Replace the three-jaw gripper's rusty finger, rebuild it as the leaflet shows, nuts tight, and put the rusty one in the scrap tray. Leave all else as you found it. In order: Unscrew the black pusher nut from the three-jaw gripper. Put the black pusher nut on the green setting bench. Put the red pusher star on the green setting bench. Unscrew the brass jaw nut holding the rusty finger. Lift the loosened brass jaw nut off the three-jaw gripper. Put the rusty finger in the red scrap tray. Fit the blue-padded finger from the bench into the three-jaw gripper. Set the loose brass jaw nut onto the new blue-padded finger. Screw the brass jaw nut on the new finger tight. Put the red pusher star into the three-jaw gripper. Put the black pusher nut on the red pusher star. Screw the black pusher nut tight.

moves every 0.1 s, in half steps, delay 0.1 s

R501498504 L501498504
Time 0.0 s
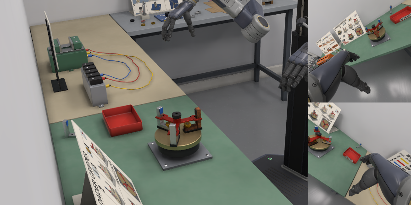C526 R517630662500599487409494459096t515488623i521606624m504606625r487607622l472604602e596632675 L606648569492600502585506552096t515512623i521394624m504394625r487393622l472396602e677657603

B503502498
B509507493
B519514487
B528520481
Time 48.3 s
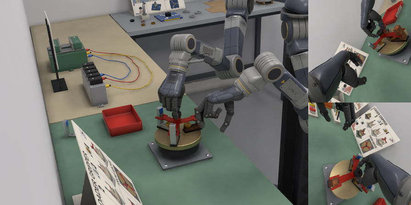C526 R507667567500600500454500411011t506529625i523565625m507544570r490541562l478540556e563657636 L532658525473594478595522476046t515484624i524423625m506423625r490460566l478461560e618671548

Rt503518498i499485496
Rt496503500i503498500
Rt495500500i504502500
Rt497498500
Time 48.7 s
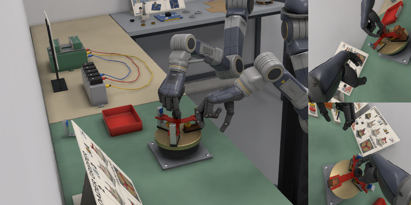C526 R507667567500600500454500411005t499533625i530561625m507544570r490541562l478540556e563657636 L532658525473594478595522476046t515484624i524423625m506423625r490460566l478461560e618671548

Rt502495500i499506500
Rt510492500i492508500
Rt515492500i485508500
Rt515494500i486506500
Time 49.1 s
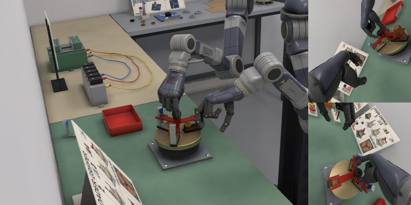C526 R506668567500600500454500411012t500529625i529567625m507544570r490541562l478540556e563657636 L532658525473594478595522476046t515484624i524423625m506423625r490460566l478461560e618671548

Rt509501499i491498499
Rt505509498i497490498
Rt502515497i500485497
Rt499514497i502486497
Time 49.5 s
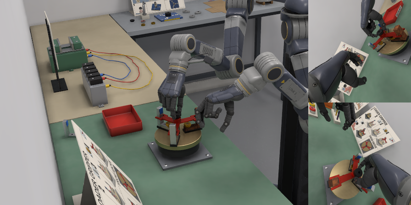C526 R507668567500600500454500411016t514526624i515569624m507544570r490541562l478540556e563657636 L532658525473594478595522476046t515484624i524423625m506423625r490460566l478461560e618671548

Rt498514497
Rt497514497i503486497
Rt497515497i504486497
Rt497516497i505485497
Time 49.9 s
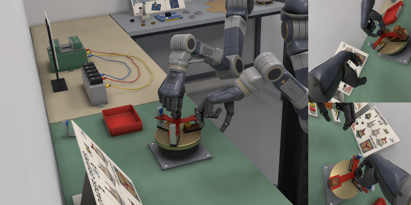C526 R507668567500600500454500411014t512527624i516567625m507544570r490541562l478540556e563657636 L532658525473594478595522476046t515484624i524423625m506423625r490460566l478461560e618671548

Rt497517497i505485496
Rt499518497i504484496
Rt500518498i502484496
Rt502518498
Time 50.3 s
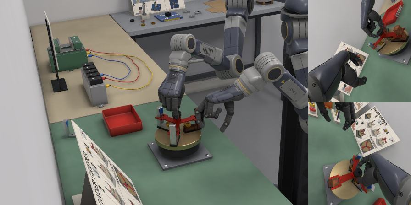C526 R507667567500600500454500411009t504530625i525564625m507544570r490541562l478540556e563657636 L532658525473594478595522476046t515484624i524423625m506423625r490460566l478461560e618671548

Rt497504500i503498500
Rt496500500i504501500
Rt496499500i504502500
Rt500497500i501504500
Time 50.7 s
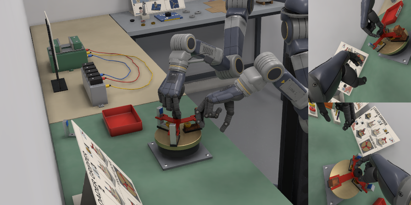C526 R507667567500600500454500411005t498533625i531562625m507544570r490541562l478540556e563657636 L532658525473594478595522476046t515484624i524423625m506423625r490460566l478461560e618671548

Rt506493500i494508500
Rt513491500i487509500
Rt516492500i485507500
Rt512498499i489501499
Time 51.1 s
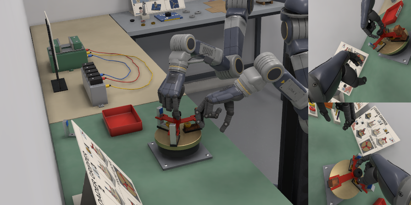C526 R506668567500600500454500411015t503527625i526569625m507544570r490541562l478540556e563657636 L532658525473594478595522476046t515484624i524423625m506423625r490460566l478461560e618671548

Rt507506499i495493499
Rt502514498i499486498
Rt502516497i501485497
Rt498514497i502486497
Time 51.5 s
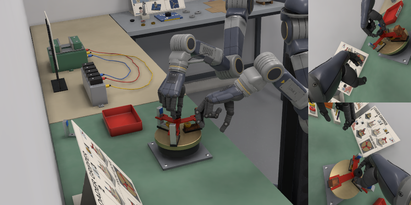C526 R506668567500600500454500411015t515526624i515568625m507544570r490541562l478540556e563657636 L532658525473594478595522476046t515484624i524423625m506423625r490460566l478461560e618671548

Rt497514496i503486496
Rt496515496i504486496
Rt497516497i505485496
Rt497517497i504485496
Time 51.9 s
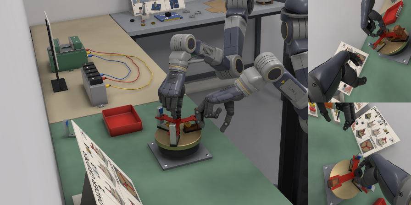C526 R507668567500600500454500411014t512527625i517568625m507544570r490541562l478540556e563657636 L532658525473594478595522476046t515484624i524423625m506423625r490460566l478461560e618671548

Rt498518497i503484496
Rt500518497i502484496
Rt501518498i501484496
Ri499485496
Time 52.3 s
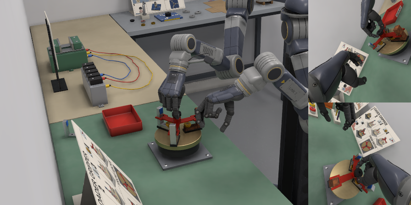C526 R507667567500600500454500411008t503531624i526564625m507544570r490541562l478540556e563657636 L532658525473594478595522476046t515484624i524423625m506423625r490460566l478461560e618671548

Rt497502500i504499500
Rt496499500i505503500
Rt497497500i503504500
Rt503494500i497507500
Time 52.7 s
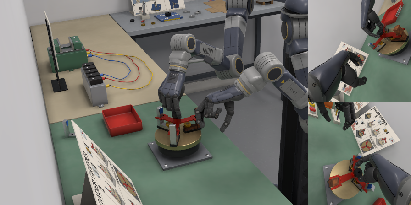C526 R507667567500600500454500411005t498533625i531561625m507544570r490541562l478540556e563657636 L532658525473594478595522476046t515484624i524423625m506423625r490460566l478461560e618671548

Rt511492500i490508500
Rt516492500i485507500
Rt514495499i487503500
Rt508503499i492497499
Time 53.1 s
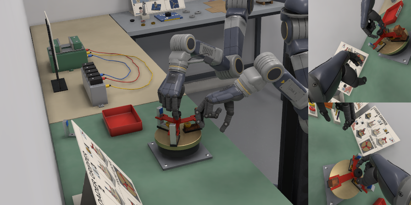C526 R506668567500600500454500411017t507526625i523571625m507544570r490541562l478540556e563657636 L532658525473594478595522476046t515484624i524423625m506423625r490460566l478461560e618671548

Rt504511498i498489498
Rt502515497i501485497
Rt499515497i502486497
Rt498514497i502486497
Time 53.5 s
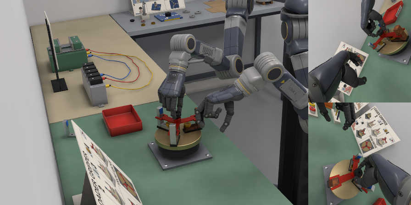C526 R507668567500600500454500411015t514527624i516568625m507544570r490541562l478540556e563657636 L532658525473594478595522476046t515484624i524423625m506423625r490460566l478461560e618671548

Rt497515497i503486497
Rt497516496i504486496
Rt497517497i505485496
Rt497518497i504484496
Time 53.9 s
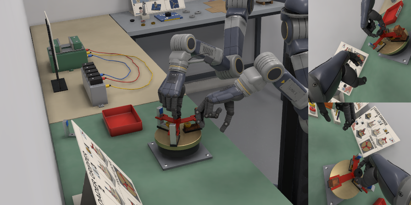C526 R507667567500600500454500411013t510527624i520567625m507544570r490541562l478540556e563657636 L532658525473594478595522476046t515484624i524423625m506423625r490460566l478461560e618671548

Rt498518497i503484496
Rt500519497i501484496
Rt502518498i499485496
Rt497503500i503498500
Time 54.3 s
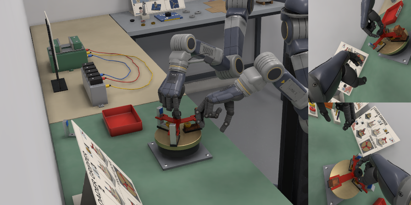C526 R507667567500600500454500411006t501532624i528562625m507544570r490541562l478540556e563657636 L532658525473594478595522476046t515484624i524423625m506423625r490460566l478461560e618671548

Rt496500500i504502500
Rt497498500i504503500
Rt501496500i500505500
Rt508493500i493508500
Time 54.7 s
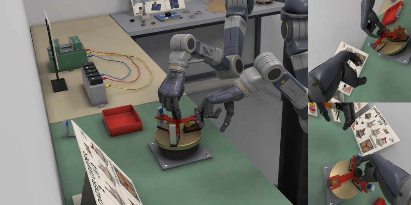C526 R506668567500600500454500411007t496532624i533563625m507544570r490541562l478540556e563657636 L532658525473594478595522476046t515484624i524423625m506423625r490460566l478461560e618671548

Rt514491500i486508500
Rt515493500i485506500
Rt511499499i490499499
Rt506508498i496491498
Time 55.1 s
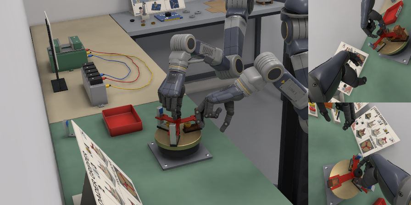C526 R507668567500600500454500411020t512524625i518572625m507544570r490541562l478540556e563657636 L532658525473594478595522476046t515484624i524423625m506423625r490460566l478461560e618671548

Rt502514497i500485497
Rt499515497i502485497
Rt498514497
Rt498514497i503486497
Rt498515497i504486497
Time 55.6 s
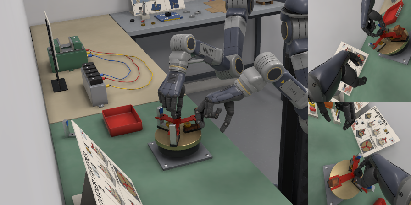C526 R507668567500600500454500411014t513527624i516567625m507544570r490541562l478540556e563657636 L532658525473594478595522476046t515484624i524423625m506423625r490460566l478461560e618671548

Rt497516497i505486496
Rt497517497i505485496
Rt497518497i503484496
Rt499519497i501484496
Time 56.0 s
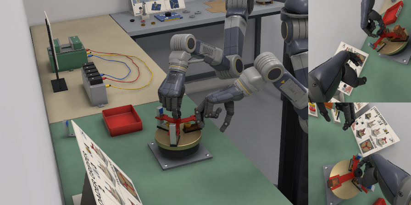C526 R507667567500600500454500411012t507528625i523566625m507544570r490541562l478540556e563657636 L532658525473594478595522476046t515484624i524423625m506423625r490460566l478461560e618671548

Rt501518498i499485496
Rt496504500i503497500
Rt496502500i504500500
Rt496499500i505502500
